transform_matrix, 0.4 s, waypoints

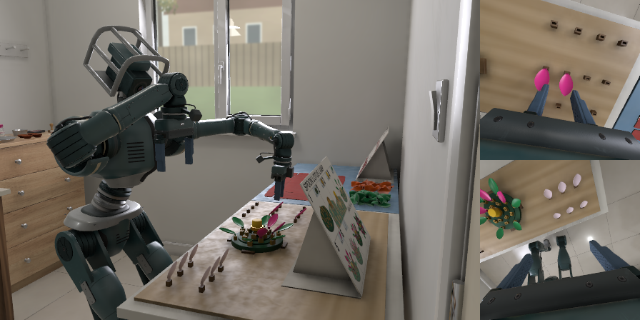R 377 -178 295, 0 0 -100, 0 -100 0, 110. L 450 351 94, -8 -1 -100, -16 99 0, 43. Base. Camera 1065 -1068 496, -48 86 -17, 88 48 0
right matrix: 1.000 0.000 0.000 0.377 0.000 -1.000 0.001 -0.178 0.000 -0.001 -1.000 0.295; gripper: 0.110
left matrix: -0.984 -0.161 -0.076 0.450 -0.161 0.987 -0.011 0.351 0.076 0.001 -0.997 0.094; gripper: 0.043
base: 0.000 0.000 0.000

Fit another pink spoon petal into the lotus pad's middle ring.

right matrix: 1.000 0.000 0.000 0.377 0.000 -1.000 0.000 -0.178 0.000 0.000 -1.000 0.295
left matrix: -0.983 -0.168 -0.078 0.448 -0.168 0.986 -0.004 0.363 0.078 0.009 -0.997 0.083
